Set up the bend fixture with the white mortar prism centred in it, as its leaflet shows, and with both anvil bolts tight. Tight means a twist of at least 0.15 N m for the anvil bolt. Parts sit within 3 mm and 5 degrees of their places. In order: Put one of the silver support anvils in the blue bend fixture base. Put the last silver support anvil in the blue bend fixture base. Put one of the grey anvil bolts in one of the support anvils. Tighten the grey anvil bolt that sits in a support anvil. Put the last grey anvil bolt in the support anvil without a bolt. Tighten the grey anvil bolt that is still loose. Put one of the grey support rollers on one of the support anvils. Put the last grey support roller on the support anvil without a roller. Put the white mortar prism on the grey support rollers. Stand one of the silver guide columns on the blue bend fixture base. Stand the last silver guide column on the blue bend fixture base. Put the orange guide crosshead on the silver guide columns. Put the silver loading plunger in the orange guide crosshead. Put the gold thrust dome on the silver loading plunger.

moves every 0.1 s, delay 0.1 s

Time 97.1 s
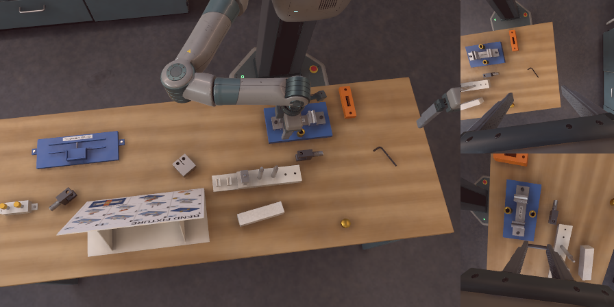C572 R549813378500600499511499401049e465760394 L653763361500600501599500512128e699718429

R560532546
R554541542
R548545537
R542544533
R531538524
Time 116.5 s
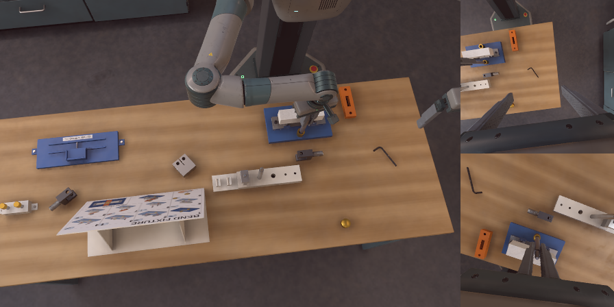C572 R567820385500600501405500469015e482754387 L653763361500600501599500512128e699719429

hold
hold
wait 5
R499501501500501499500
R499504502499501499500
R499506503
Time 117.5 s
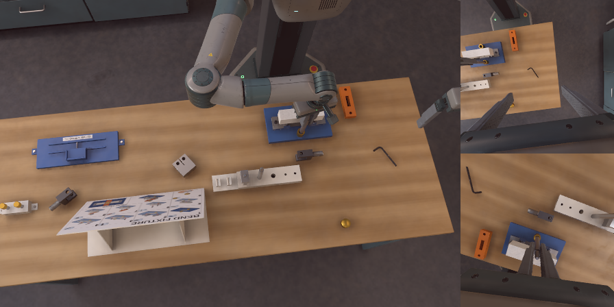C572 R567821385500600501405500470015e482755387 L653763361500600500599500512128e699719429

R499506503
R500506502
R500505502
hold
hold
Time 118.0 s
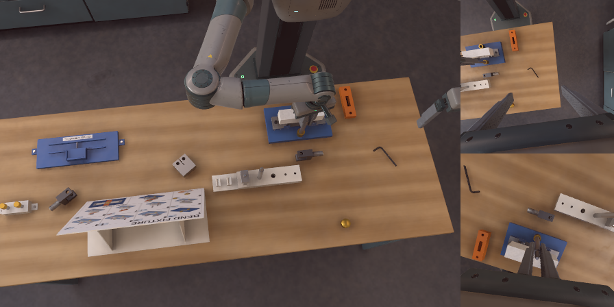C572 R567824386501600500405501470015e482756387 L653763361500600500599500512128e699719429

hold
hold
R499505501
R500512501
R500517502
R500519502
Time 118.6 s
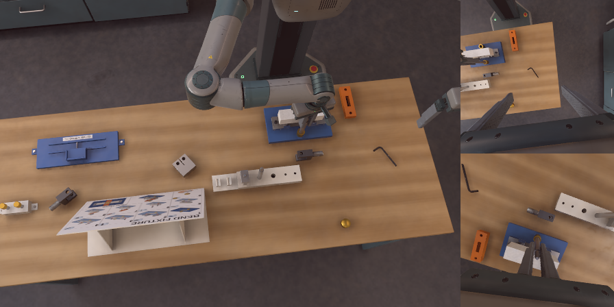C572 R567826386501600500405501470015e482758387 L653763361500600500599500512128e699719429

R500516502
R500513501
R500508501
R500504501501500500521
hold
